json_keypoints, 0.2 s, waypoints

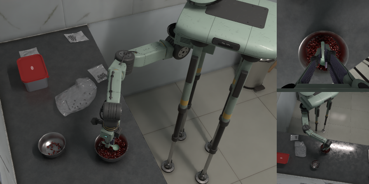R 327 643 65, 9 -1 -100, 0 -100 1, 8. Camera -43 1352 1325, 22 -62 -75, -93 -38 4
{"arm": {"points": [315.9, 644.6, 184.8, 327.2, 657.6, 65.2, 327.1, 629.4, 65.5]}}

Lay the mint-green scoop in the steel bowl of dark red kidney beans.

{"arm": {"points": [320.6, 642.9, 168.6, 326.1, 655.4, 48.6, 326.0, 628.4, 48.8]}}
